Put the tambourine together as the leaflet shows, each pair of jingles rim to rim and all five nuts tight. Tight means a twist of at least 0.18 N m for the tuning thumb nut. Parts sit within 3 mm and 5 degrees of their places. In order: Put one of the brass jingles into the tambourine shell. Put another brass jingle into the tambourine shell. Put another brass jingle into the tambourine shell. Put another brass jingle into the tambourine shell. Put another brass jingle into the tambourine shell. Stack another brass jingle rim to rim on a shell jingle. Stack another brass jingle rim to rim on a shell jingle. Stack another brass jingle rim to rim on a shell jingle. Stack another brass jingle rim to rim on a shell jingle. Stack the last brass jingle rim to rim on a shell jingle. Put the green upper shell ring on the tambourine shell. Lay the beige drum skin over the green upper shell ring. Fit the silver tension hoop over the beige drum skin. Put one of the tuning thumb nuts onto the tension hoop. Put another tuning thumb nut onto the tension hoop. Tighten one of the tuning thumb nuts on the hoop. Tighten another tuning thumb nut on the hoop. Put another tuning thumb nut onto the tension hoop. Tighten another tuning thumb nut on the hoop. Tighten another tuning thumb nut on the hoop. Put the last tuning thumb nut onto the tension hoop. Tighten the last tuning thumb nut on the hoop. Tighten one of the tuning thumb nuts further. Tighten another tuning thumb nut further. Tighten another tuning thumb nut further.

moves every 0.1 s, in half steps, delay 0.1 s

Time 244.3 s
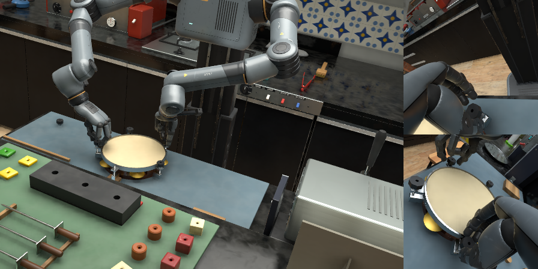C529 R438683551499600501590502456018t517530623i525564625m506565624r487540562e407599639 L495685568501600499536499407032t517478623i526430625m506430624r487459563e577594547

R500500500498566499500e498502549 L498500499499422502500i500499500
R500502500498562499500r500501497e510526551 L496500500499428502500
R503500499497562501500 L495498502498430504500e563536526
R502500501499562502500 L496498505498430504500
R503500499499562502500m500497499r500501499 L498500504498426504500
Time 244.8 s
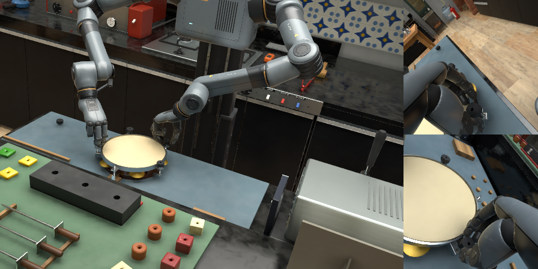C529 R438683551500600501543501410018t517530623i525564625m506564624r487541558e408602653 L495685568502600500590498457032t517477623i526429625m506429624r487460566e594594549

R503500497499574502500 L498500499498414504500
R502500496499590502500t502509498i500495499m500495499r500501499 L499498497497398503500
R501500498499598502500 L499498497497386503500
R501500498499602502500t502509498m500496499 L500498496497382503500i500501500m500501500
R502500496501588503500t500504499i500498499m500498499 L501498494495398502500t500494500i500505500m500506500
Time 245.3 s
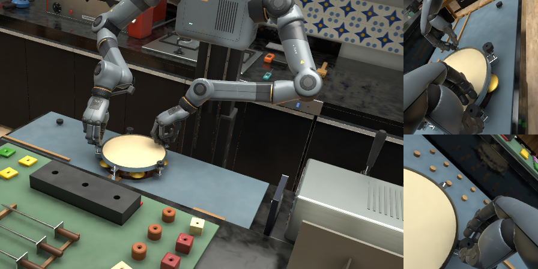C529 R438682551501600500469501405018t517530623i525564625m506564624r486542556e425624662 L494685568501600502591499541032t517477623i526429625m506429624r487460566e606624576

R500500496501566503500t499499500i500500499m500500499 L500498496496422500500t500490500m500505500e456550573
R501502498501524503500t500498500i500501500m500501500 L499498497496470500500t500496500i500505500m500505500
R501502498501478503500t501498500i500502500m500502500 L498498499497524501500t500502500i500505500m500505500
R502504501502438501500t501497500i500503500m500503500 L498500499498570499500t501499500i500501500m500499500
R502504501501412498500t500496500i500504500m500505500e419438525 L497500501501602498500t500494499i500501500m500500499e539426399
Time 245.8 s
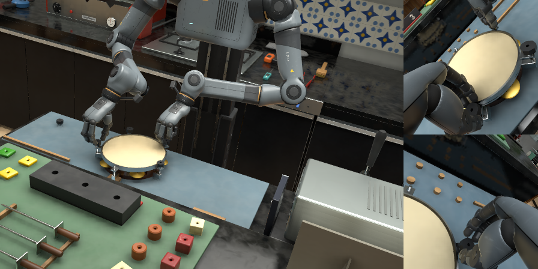C529 R438682550500600500440500420021t516527623i525565624m506566624r486543556e433630660 L494685567500600500569500572022t517474624i525436625m506436625r487460566e603631586

R499502502501402498500 L499500502503614499500t501490498i500502499m500502499r500500497
R497500501501400498500i500503500r500499502 L500498500502614501500t500488497i500503498m500504498e495380369
R497500501499410497500t500499500i500502500r500499505 L500498500502600501500i500503499m500504499r500500497
R496500500499428497500r500498506 L499498497504582500500m500505499r500500497
R495500502499438497500r500498506 L499496497504574500500r500500497
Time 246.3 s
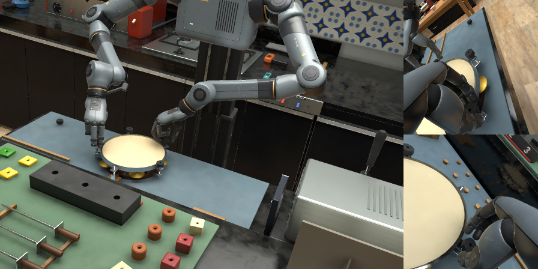C529 R439683551499600500516501401029t516524623i526569624m506570624r487542559e414612658 L495685568501600499599499489018t518471623i525438623m506435624r487460563e603608559

R494500504501440498500t501499500r500499505 L500496500502570501500r500500497
R495500502501442498500i500501500r500500504 L499498497501566498500r500500497
R496498500501442498500 L498498499501566498500e445480486
R498498499501442498500 L497496501503568499500e467526505
R501498498501430498500 L499496502503580499500m500505498r500499498
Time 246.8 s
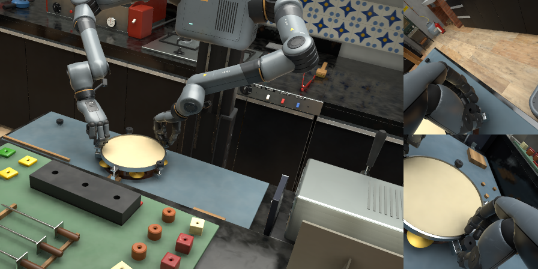C529 R438683551499600500567500426031t517523623i526571624m506570624r487540566e405596646 L495685568500600499572499431018t518471623i525438624m506436624r487460559e585588546

R503498497501410498500 L500498500503602499500
R501498498501398498500 L500498500503616499500
R501498498501394498500 L497496501501618498500r500498499e395504514
R501498498501394498500 L499496502501618498500
R503496499501396498500 L500496500501618498500t499491498e403492525
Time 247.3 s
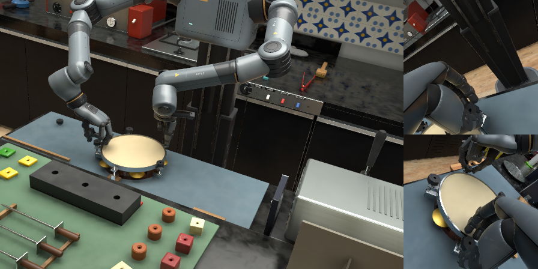C529 R437683550500600499600500509031t517523623i526571624m506570624r487540567e413601624 L495685567499600500475500403018t518471623i525438624m506435625r487458556e561594549

R504496502502410501500t500505500i500495500m500495500 L499496502499604497500t500496499i500501500m500502499
R502496501502430501500t500510500i499490500 L501496503499580497500t500500499i500499500m500499500r500501500
R502496501502470501500t500506500i499494500m500495500 L501496503499534497500t500501500
R504496502502516501500t500500501i500496500m500495500 L502498505498480499500t500501500i500498500m500498500
R504498502502556501500t500501500i500499500m500499500e475496537 L501498507497434501500t499501500i500497500m500497500e537504486
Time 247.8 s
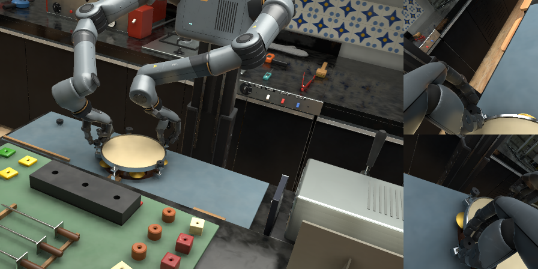C529 R437683550500600500578500562021t517528624i525565625m506566625r487540567e419602613 L495685567500600500421500439021t518473623i525438624m506435625r487458556e549593553

R504500502500586500500t500506498i500498499m500499499r500500499 L502500505499404502500t499502500i500496500m500496500
R503500503499600502500t501511497i500497499m500498498r500500497 L500500504500388500500t500502499i500496500m500496500e587506478
R503498503500602500500t501511497i500496499m500496498 L500500504500382500500t500502500
R504498502500604500500r500500497 L500500504499382502500m500499500e600496483
R502500501499604502500t502509498i500495499m500495499r500500497 L501500503499384502500i500499500r500501503
